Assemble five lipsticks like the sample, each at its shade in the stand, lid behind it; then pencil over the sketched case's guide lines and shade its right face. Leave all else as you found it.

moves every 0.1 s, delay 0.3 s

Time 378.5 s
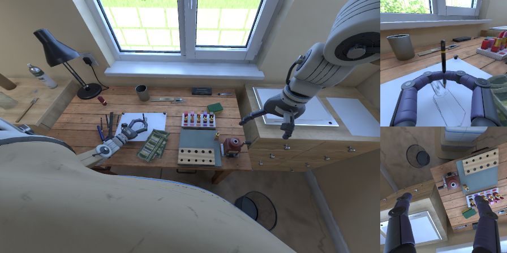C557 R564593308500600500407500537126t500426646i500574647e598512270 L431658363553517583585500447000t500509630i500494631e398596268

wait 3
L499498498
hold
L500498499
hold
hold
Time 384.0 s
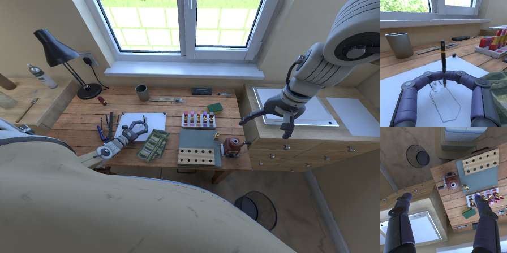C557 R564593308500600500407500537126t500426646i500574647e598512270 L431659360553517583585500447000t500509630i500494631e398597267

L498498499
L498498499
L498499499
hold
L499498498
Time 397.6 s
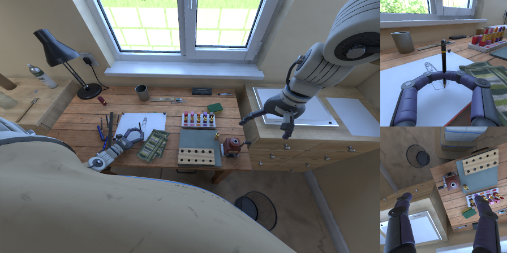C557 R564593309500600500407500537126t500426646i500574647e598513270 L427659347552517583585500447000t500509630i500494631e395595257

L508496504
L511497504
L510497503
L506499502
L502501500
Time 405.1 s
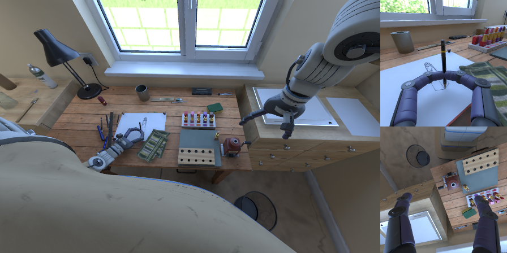C557 R564593309500600500407500537126t500426646i500574647e598513270 L427659348553517583585500447000t500509630i500494631e395595257

L500499499
L499498500
L498499501
hold
L501499499
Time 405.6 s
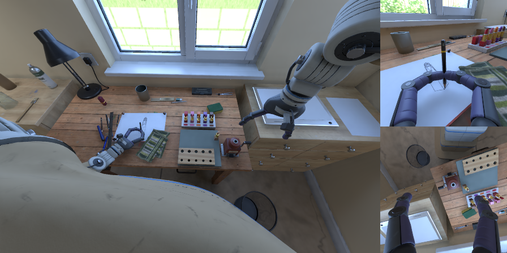C557 R564593309500600500407500537126t500426646i500574647e598513270 L427659348553517583585500447000t500509630i500494631e395595257

L503498498
L503499498
hold
L501499500
L499499501
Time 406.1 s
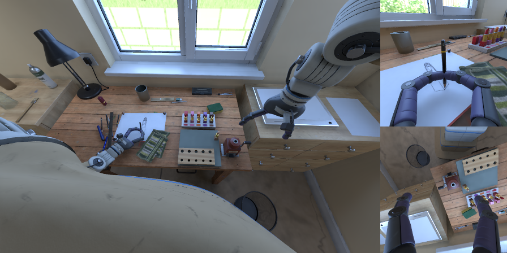C557 R564593309500600500407500537126t500426646i500574647e598513270 L428659348552518583585500447000t500509630i500494631e395595257

L498498501
L498498501
L501499499
L503499498
L505499497
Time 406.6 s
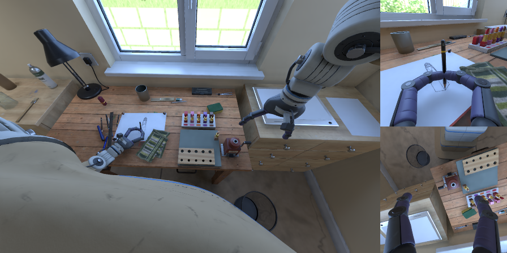C557 R564593309500600500407500537126t500426646i500574647e598513270 L427659348552518583585500447000t500509630i500494631e395595258

hold
L500499499
L498499501
L496499502
hold
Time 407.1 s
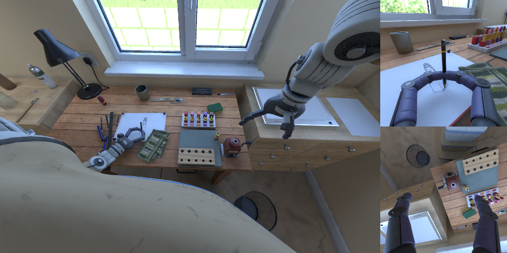C557 R564593309500600500407500537126t500426646i500574647e598513270 L428659348552517583585500447000t500509630i500494631e396595257

L501499499
L504498497
L506499496
L504499497
L501499499
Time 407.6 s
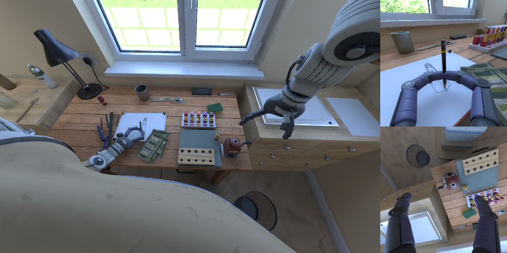C557 R564593309500600500407500537126t500426646i500574647e598513270 L427659349552517583585500447000t500509630i500494631e395595258

L499499500
L497499501
L496498502
L496499502
hold
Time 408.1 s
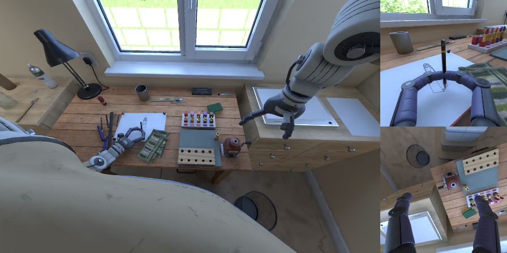C557 R564593309500600500407500537126t500426646i500574647e598513270 L428659348553517583585500447000t500509630i500494631e396595258

L501499499
L503498497
L505499497
L505499497
L504499496
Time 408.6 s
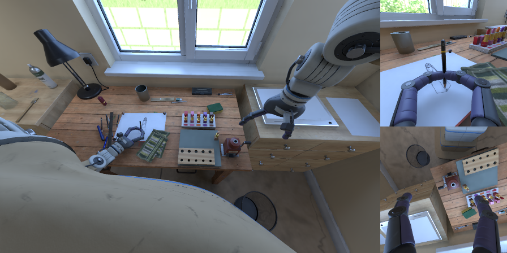C557 R564593309500600500407500537126t500426646i500574647e598513270 L427659349552517583585500447000t500509630i500494631e396595259

L504499496
hold
hold
hold
hold
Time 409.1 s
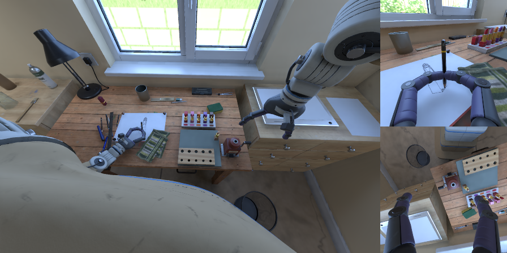C557 R564593309500600500407500537126t500426646i500574647e598513270 L429659348552517583585500447000t500509630i500494631e396595257

L499499500
L498499501
L497498502
L496499502
L496499502
L496499501
L498499500
L502498498t500486489
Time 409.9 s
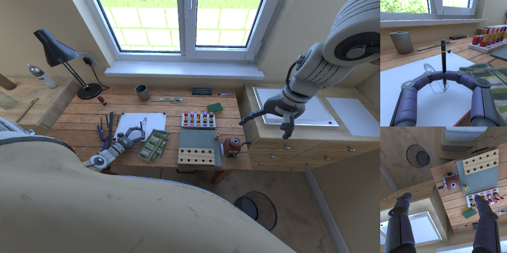C557 R564593309500600500407500537126t500426646i500574647e598513270 L428659349553517583585500447000t500509630i500494631e396595258

L504499497
L505499496
L505499496
L505499496
hold
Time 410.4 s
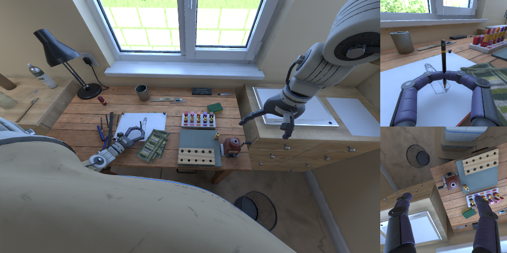C557 R564593309500600500407500537126t500426646i500574647e598513270 L428659349552517583585500447000t500509630i500494631e396595258

L499499500
L497499502
L496499502
L495499502
L495498502
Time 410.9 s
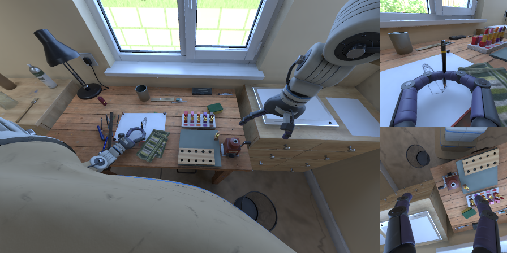C557 R564593309500600500407500537126t500426646i500574647e598513270 L429659349553517583585500447000t500509630i500494631e396595258

L497499501
L501499499
L504498497
L505499497
L504499497
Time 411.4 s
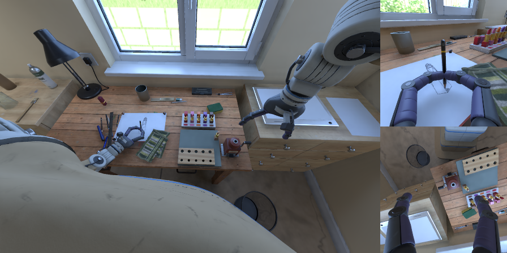C557 R564593309500600500407500537126t500426646i500574647e598513270 L427659350552517583585500447000t500509630i500494631e396595259

L504499496
L504499496
L505499496
L503499498
L500499500
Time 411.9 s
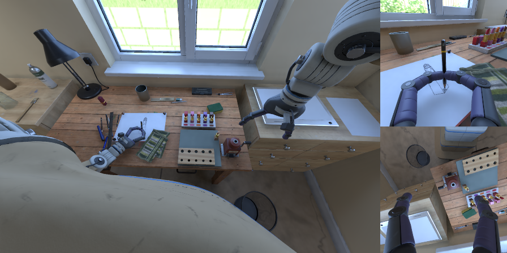C557 R564593309500600500407500537126t500426646i500574647e598513270 L429659349552517583585500447000t500509630i500494631e396595258

L497499501
L496498502
L496498503
L496499502
L496499501
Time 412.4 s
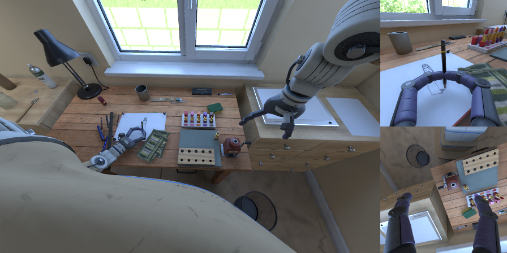C557 R564593309500600500407500537126t500426646i500574647e598513270 L429659349553517583585500447000t500509630i500494631e396596258

L496498501
L499499500
L502499499
L504498497
L505499496
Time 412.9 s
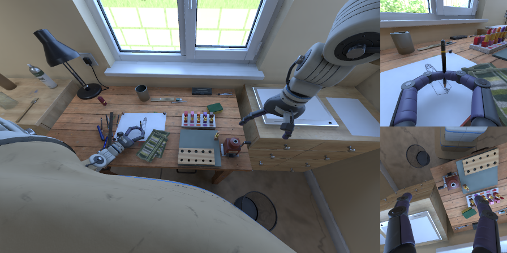C557 R564593309500600500407500537126t500426646i500574647e598513270 L427659350552517583585500447000t500509630i500494631e396595259

L506499496
L505499496
L505499496
L505499496
hold
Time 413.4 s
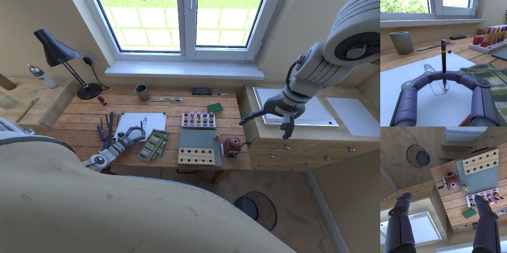C557 R564593309500600500407500537126t500426646i500574647e598513270 L429659350552517583585500447000t500509630i500494631e396596258

hold
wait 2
L499499500
L497498501
L496498502
L496499502
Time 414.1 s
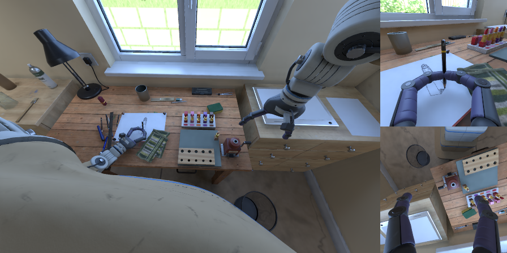C557 R564593309500600500407500537126t500426646i500574647e598513270 L430659349552517583585500447000t500509630i500494631e396596257

L496498502
L496498502
L496499502
L497499501
L501499499
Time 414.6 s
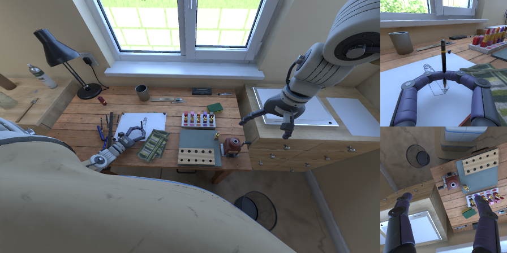C557 R564593309500600500407500537126t500426646i500574647e598513270 L428659350552517583585500447000t500509630i500494631e396596259

L504499498
L505499496
L506499495
L506499495
L505499496
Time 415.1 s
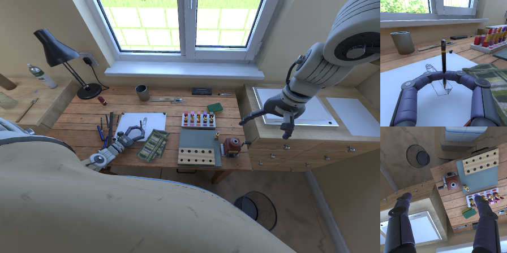C557 R564593309500600500407500537126t500426646i500574647e598513270 L428659351552517583585500447000t500509630i500494631e396596259

L505499496
L505499496
L501498498
L498499501
L496499502
